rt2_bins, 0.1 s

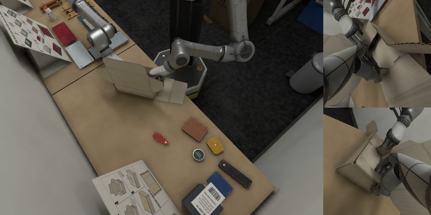R 608 -94 859, 40 5 -92, -9 100 1, 54, tips 13 15 134, 25 85 136, 6 86 135, -11 87 131. L 570 100 845, 42 9 -90, -21 98 0, 0, tips 18 -43 121, 20 -56 123, 7 -49 68, -11 -47 60. Base. Camera 968 371 1654, -34 -22 -91, -44 90 -5

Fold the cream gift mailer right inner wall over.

0 128 128 128 128 128 128 131 128 129 128 128 128 128 128 128 128 128 128 128 128 128 128 128 128 128 254 128 128 128 128 128 128 128 128 128 128 128 128 128 128 128
